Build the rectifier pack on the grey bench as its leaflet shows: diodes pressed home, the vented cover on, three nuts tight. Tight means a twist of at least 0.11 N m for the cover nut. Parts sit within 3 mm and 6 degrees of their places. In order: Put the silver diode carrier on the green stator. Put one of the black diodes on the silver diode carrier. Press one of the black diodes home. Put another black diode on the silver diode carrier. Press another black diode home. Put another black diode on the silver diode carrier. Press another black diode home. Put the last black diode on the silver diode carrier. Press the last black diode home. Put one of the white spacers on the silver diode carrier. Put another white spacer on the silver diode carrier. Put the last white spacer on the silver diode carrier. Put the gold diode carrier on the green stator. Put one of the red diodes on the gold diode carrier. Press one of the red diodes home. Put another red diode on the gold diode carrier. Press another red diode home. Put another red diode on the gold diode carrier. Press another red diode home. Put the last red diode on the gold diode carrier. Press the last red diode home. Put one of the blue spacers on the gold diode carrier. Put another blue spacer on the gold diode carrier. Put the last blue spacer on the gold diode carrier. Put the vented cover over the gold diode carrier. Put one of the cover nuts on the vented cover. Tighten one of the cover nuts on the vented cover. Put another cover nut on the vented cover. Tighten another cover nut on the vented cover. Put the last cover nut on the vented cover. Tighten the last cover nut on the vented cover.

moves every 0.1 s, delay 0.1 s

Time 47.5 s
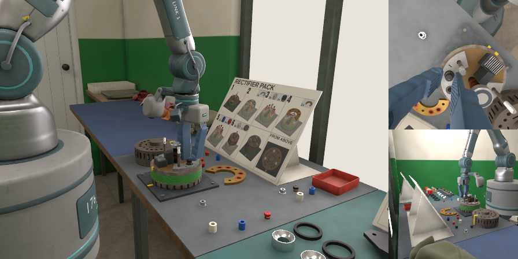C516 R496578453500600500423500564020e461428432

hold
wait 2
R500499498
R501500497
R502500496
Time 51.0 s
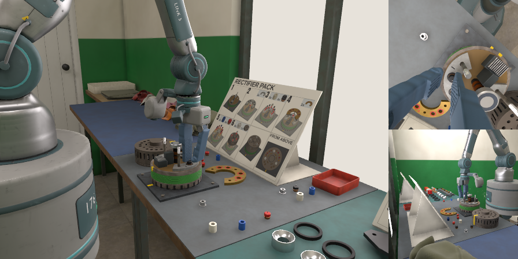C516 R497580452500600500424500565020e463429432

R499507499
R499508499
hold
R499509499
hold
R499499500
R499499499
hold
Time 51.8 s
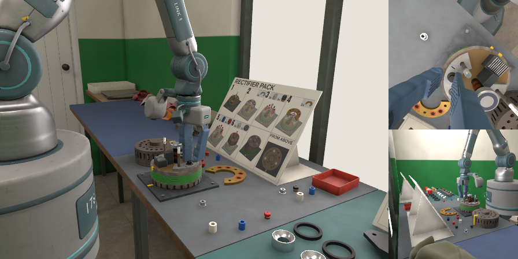C516 R497579452500600500424500565020e463429432

hold
hold
hold
R498499499
R498494499
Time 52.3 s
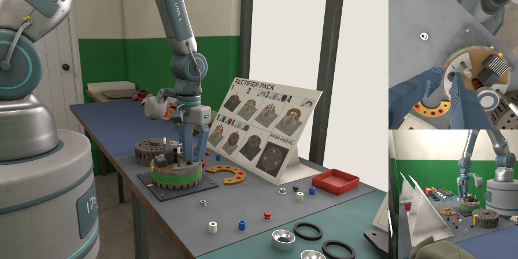C516 R497579452500600500424500565020e463428432

R498489499
R499485499
R499484500
R499482502500499500500
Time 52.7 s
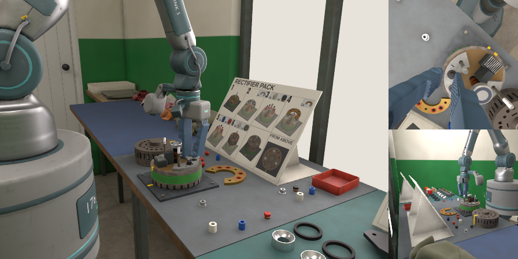C516 R497575452500600500424500565020e460426430

R498481505500498500500
R498480511500498500500
R497482518500498500500
R496485525500498500500
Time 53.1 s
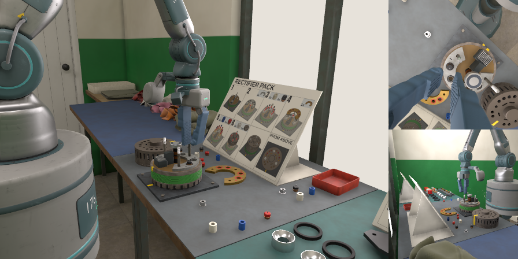C516 R496567456500600500422500563020e454422428

R494489530500497501500
R494491535501497501500
R493494538501497500500
R492495540501497500500
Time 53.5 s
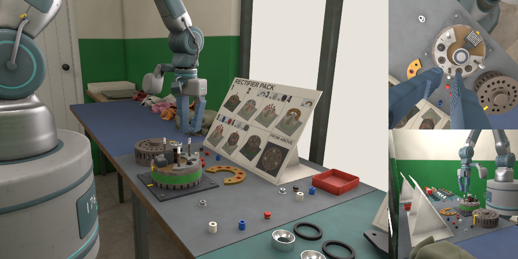C516 R494563470500600500420500560020e451422433

R492496543501497500500
R492497545501497500500
R492499546500497500500
R491500546501497500500
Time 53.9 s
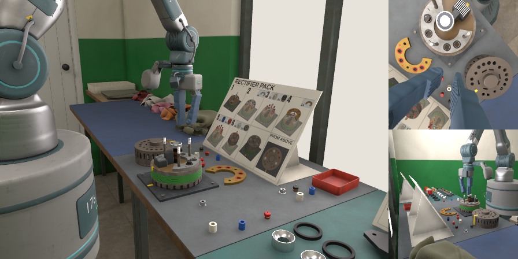C516 R491562489500600500417500556020e449425442

R491502546501497500500
R492504544501497500500
R493507543501497500500
R493513539501497500500
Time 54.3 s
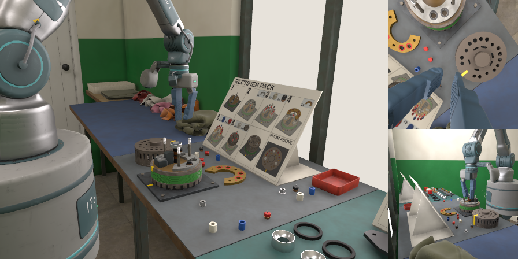C516 R488564509500600499415500552020e448431453

R494519533501497500500
R495525524501497500500
R497528516501497500500
R498528509501497500500
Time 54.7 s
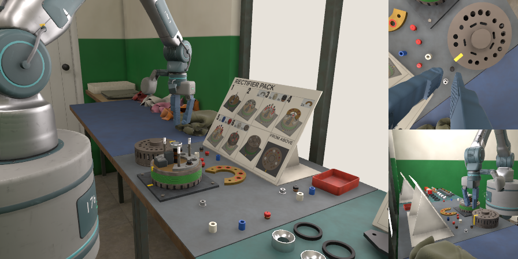C516 R486573522500600499413500549020e450441463

R498525504
R498522501501498500500
R499520500501498500500
R500518500
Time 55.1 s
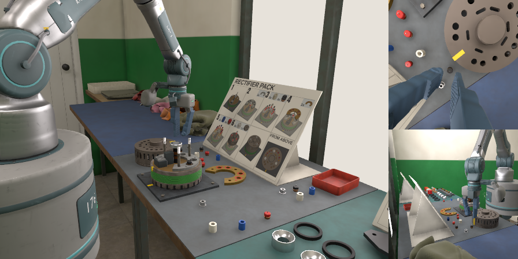C516 R486585524499600500411500545020e452448469

R500515499501499500500
R499512499
R499510499
R499506499
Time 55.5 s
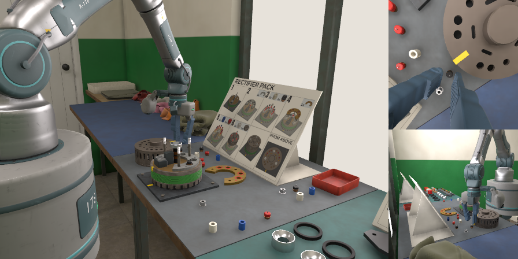C516 R486591524499600500410499544020e454453472

R499501499
hold
hold
hold
hold
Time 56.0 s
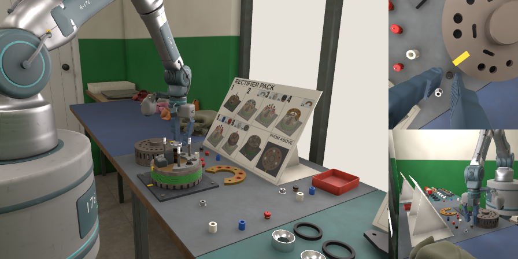C516 R486593524499600500410499544020e454454472

R499501499
R500503499500500499500
R500505500
R499505500
R499507499
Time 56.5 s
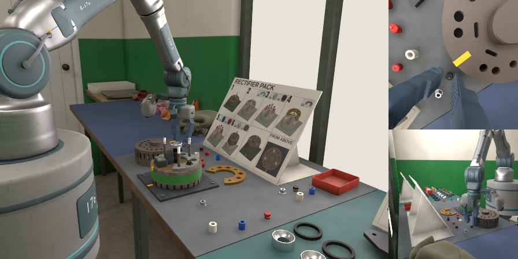C516 R486594524500600500410500544020e454455473

R499507499
R499507499
R499505499
R500503499
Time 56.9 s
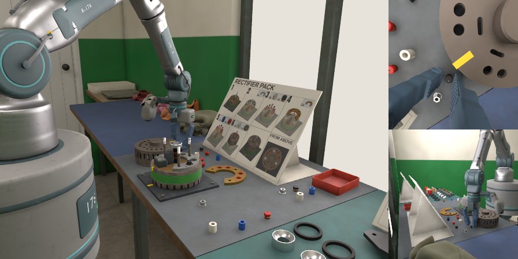C516 R486598525500600500410500544020e455458475

R500501499
hold
hold
hold
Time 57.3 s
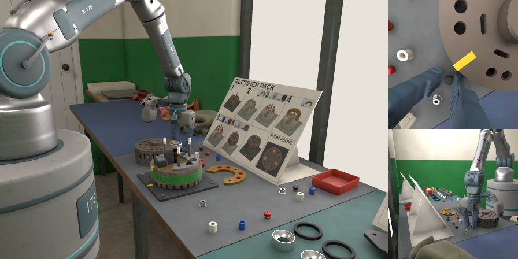C516 R486599525500600500410500544020e455459475

R500498499500500500490
hold
hold
hold
R499499499500500500496
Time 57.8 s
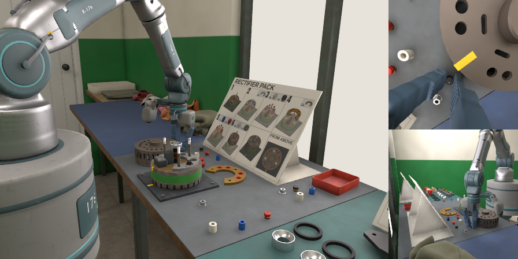C516 R487599525500600500410500544013e456459475

R499499499500500500496
R499499499500500499504
hold
hold
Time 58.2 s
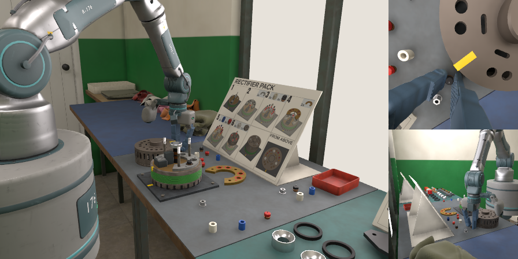C516 R486599525501600500410501545013e455459475

hold
R499494498
R499488498
R499483499500498500500
R500482499500497500500
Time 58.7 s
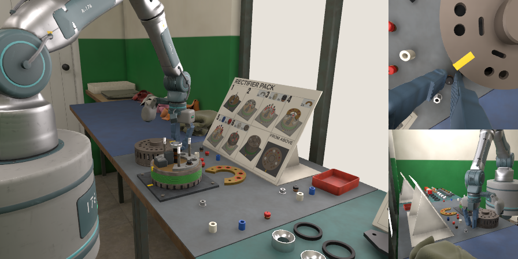C516 R486597524501600500410501544013e455457474

R500480499500496501500
R500476498500496501500
R500472497500496500500
R499470495500496500500
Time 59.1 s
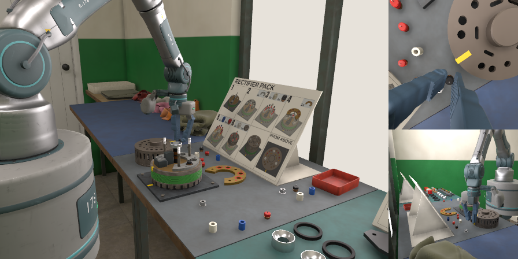C516 R487589524500600500408500539013e454452471

R500468490499495500500
R502467484499494500500
R504468475500494500500
R505471466500494500500
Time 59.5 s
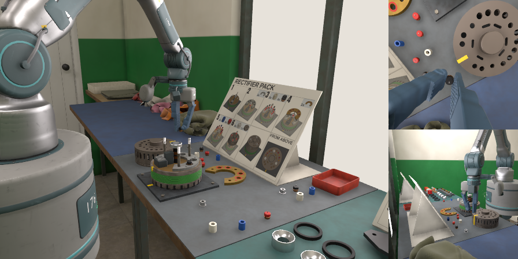C516 R487576521500600500405500532013e451443465

R507477459499494500500
R507482456499494501500
R508486454499493501500
R508489453499493500500
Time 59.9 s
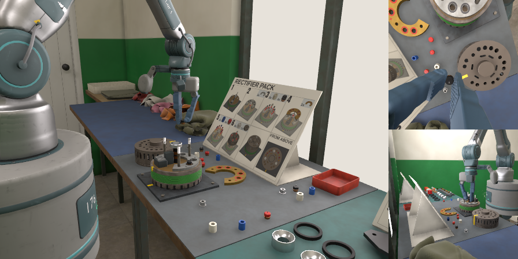C516 R490566505500600500403500524013e450432452

R508493454499494500500
R507496456499494500505
R507498458499494500500
R506499461499494499500
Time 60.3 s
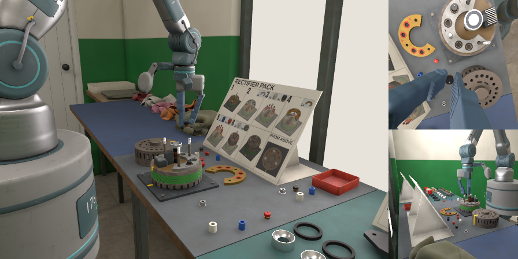C516 R493563485499600500401499514012e450426441

R506500464499495500500
R505501468500495500500
R505502472500496500500
R504502476499496499500
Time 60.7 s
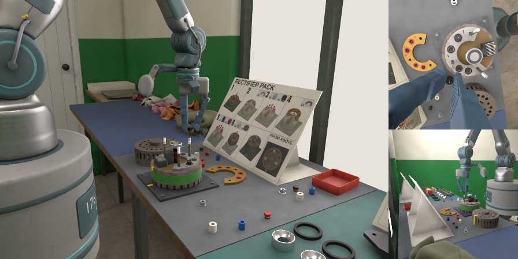C516 R496564470499600500400499505012e452423434

R503502480499496500500
R502502483500497500500
R501504487
R500505490
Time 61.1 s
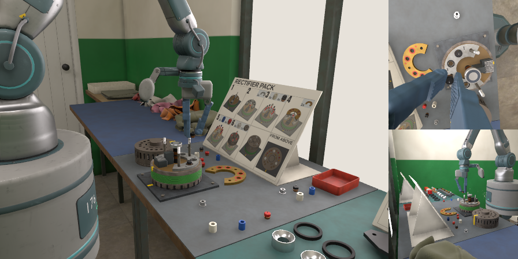C516 R498565462499600500400499500012e453423430

R500504494
hold
hold
hold
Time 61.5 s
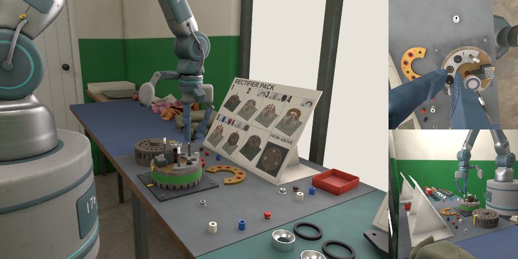C516 R498567459499600500400499500012e455423430

R499501500500500499500
R499503501
R499506501
R499508501
R499511500
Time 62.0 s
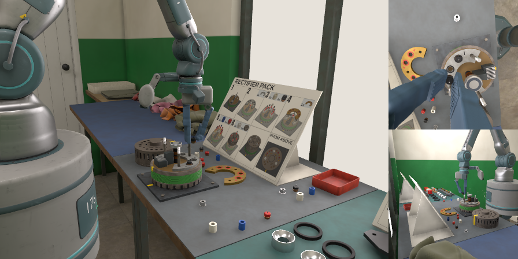C516 R498569460500600500400500500012e455424431

R500513500
R500514499
R499514499
R499512499
